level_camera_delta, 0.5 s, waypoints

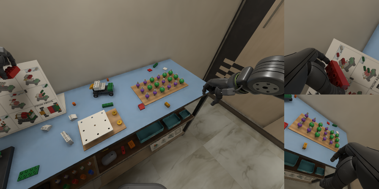R 269 328 298, 0 100 0, -17 0 98, 30, tips 13 10 105, 12 69 105, 5 36 63, -8 34 55, -18 33 50. L -532 246 371, -26 96 -8, 29 0 -96, 40, tips 12 -3 105, 12 -73 105, 5 -37 53, -8 -36 47, -19 -35 43. Base. Head 0 46. Camera 525, 0 72 69, 100 0 0

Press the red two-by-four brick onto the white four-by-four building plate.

R494498499500500499501t500500500i500500500m500500500r500500499l500500500 L494502498500500499485t501478499i502521498r500500500l500500500 B522466436
